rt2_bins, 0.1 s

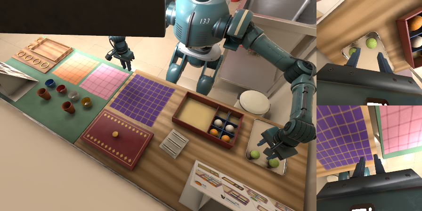R 382 -265 122, 0 0 -100, 0 -100 0, 26. L 473 529 86, 0 0 -100, -65 -76 0, 50. Base. Camera 860 268 785, -44 -31 -85, -51 86 -5

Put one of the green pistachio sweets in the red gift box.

0 128 128 128 128 128 128 194 130 126 121 128 128 128 139 128 128 128
